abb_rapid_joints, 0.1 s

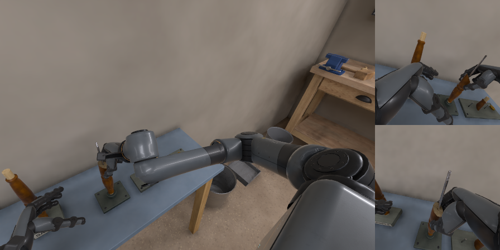R joints 45 36 -57 114 20 -78 100, 581 21 163, 12 41 -91, 96 -27 0, 22, tips 17 27 123, 25 65 125, 6 64 124, -14 43 56. L joints 9 73 -34 109 -61 12 -166, 533 151 161, 11 -86 -51, -99 -13 0, 96, tips 17 13 122, 29 -106 123, 6 -107 125, -18 -107 121. Torso joints 580. Base. Camera 156 132 676, 51 -59 -63, -70 -71 9
T_ROB_R: MoveAbsJ [45.2,36.5,-57.3,113.9,20.0,-78.2,99.9], vmax, fine, tool0;
T_ROB_R: g_MoveTo 21.8;
T_ROB_R: Set_thumb [16.8,26.5,123.3];
T_ROB_R: Set_index [25.2,65.3,125.4];
T_ROB_R: Set_middle [5.6,64.3,124.1];
T_ROB_R: Set_ring [-13.6,43.0,55.9];
T_ROB_L: MoveAbsJ [8.6,73.4,-33.6,108.9,-61.5,11.8,-166.0], vmax, fine, tool0;
T_ROB_L: g_MoveTo 96.0;
T_ROB_L: Set_thumb [16.9,12.7,122.0];
T_ROB_L: Set_index [29.1,-106.0,123.5];
T_ROB_L: Set_middle [5.6,-106.9,124.6];
T_ROB_L: Set_ring [-18.0,-107.0,121.0];
Set_torso [580.1];
Set_base [0.0,0.0,0.0];

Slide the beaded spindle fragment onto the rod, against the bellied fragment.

T_ROB_R: MoveAbsJ [45.3,36.2,-57.4,113.7,20.2,-78.4,99.9], vmax, fine, tool0;
T_ROB_R: g_MoveTo 8.8;
T_ROB_R: Set_index [25.2,65.9,125.9];
T_ROB_R: Set_ring [-13.5,43.1,55.8];
T_ROB_L: MoveAbsJ [8.5,73.4,-33.5,108.8,-61.4,11.8,-166.1], vmax, fine, tool0;
